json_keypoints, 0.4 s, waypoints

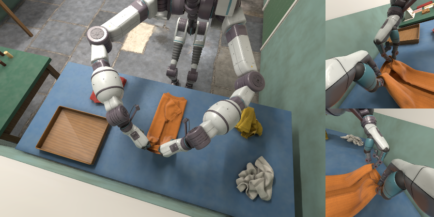R 934 -62 120, -5 17 -98, 67 74 10, 0, tips 23 48 152, 24 70 154, 9 55 79. L 943 50 122, -4 -19 -98, -68 72 -11, 0, tips 23 -47 151, 25 -69 153, 9 -56 79. Base. Camera 1092 95 1053, -38 -12 -92, -26 96 -2
{"right": {"points": [939.8, -82.9, 238.4, 927.6, -69.7, 119.4, 940.9, -55.0, 121.3], "thumb": [22.9, 48.3, 151.9], "index": [24.4, 70.4, 153.5], "middle": [8.6, 55.4, 79.0]}, "left": {"points": [947.4, 72.9, 240.0, 935.8, 57.2, 121.1, 949.5, 42.8, 123.4], "thumb": [22.7, -47.5, 151.1], "index": [24.7, -69.0, 152.9], "middle": [8.7, -55.9, 78.8]}, "base": [0.0, 0.0, 0.000]}

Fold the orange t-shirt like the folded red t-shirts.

{"right": {"points": [881.5, -80.0, 272.8, 876.4, -66.9, 153.2, 889.6, -52.1, 155.9], "thumb": [23.9, 68.2, 143.9], "index": [27.6, 52.3, 146.0], "middle": [8.6, 55.4, 78.9]}, "left": {"points": [888.7, 77.0, 272.3, 884.1, 60.6, 153.1, 897.6, 46.1, 156.2], "thumb": [23.8, -64.8, 144.8], "index": [27.4, -53.3, 146.7], "middle": [8.7, -56.0, 78.9]}, "base": [0.2, 0.2, 0.000]}
